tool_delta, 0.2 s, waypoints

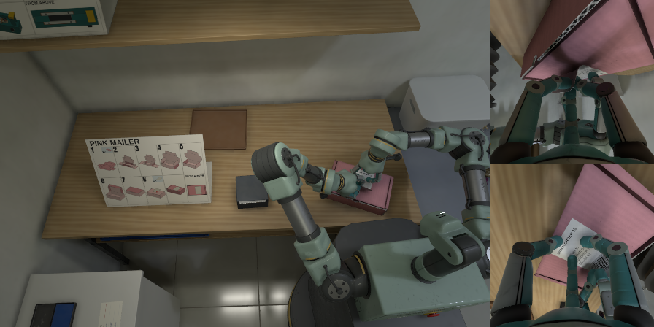R 413 1112 586, 0 100 4, -39 4 -92, 33, tips 0 -25 147, 20 11 146, -21 12 146. L 377 1096 537, 68 68 27, -61 33 72, 0, tips 0 6 145, 9 -4 142, -5 -6 146. Base. Camera 1192, -3 86 50, 100 4 0

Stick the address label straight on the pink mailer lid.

R501502508500500500512i507508503m494505503 L504502505500501500506t500503499i504497500m498498499 B500500500
